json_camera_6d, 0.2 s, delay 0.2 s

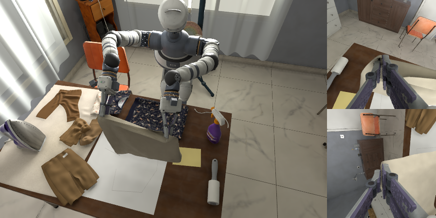R -248 17 878, -10 98 -18, 23 20 95, 2. L 20 102 865, -8 99 -7, -99 -9 -13, 3. Camera 1064, -3 -62 -78
{"right": {"position": [-0.248, 0.017, 0.878], "rotation": [-0.968, -0.057, 0.243, 0.226, 0.204, 0.952], "gripper": 0.002}, "left": {"position": [0.020, 0.102, 0.865], "rotation": [0.136, -0.061, -0.989, -0.987, -0.090, -0.130], "gripper": 0.003}}

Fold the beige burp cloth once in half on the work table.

{"right": {"position": [-0.244, 0.017, 0.878], "rotation": [-0.968, -0.058, 0.242, 0.226, 0.206, 0.952], "gripper": 0.000}, "left": {"position": [0.025, 0.102, 0.863], "rotation": [-0.116, -0.081, -0.990, -0.991, -0.052, 0.120], "gripper": 0.000}}
